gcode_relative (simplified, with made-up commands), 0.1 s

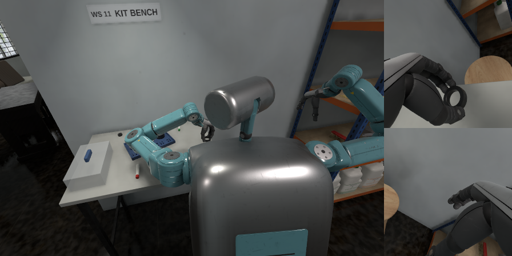R 415 -386 223, 0 0 -100, 100 0 0, 96, tips 15 -12 123, 21 106 124, 4 106 125. L 494 77 63, 0 0 -100, -71 70 0, 35, tips 15 -20 124, 25 -70 125, 7 -70 125. Base. Camera -272 187 616, 85 -3 -53, -6 -100 -4

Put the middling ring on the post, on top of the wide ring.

T2 G91 G1 X1.6 Y4.0 Z10.3 A0.0 B0.0 C1.0 S20.5
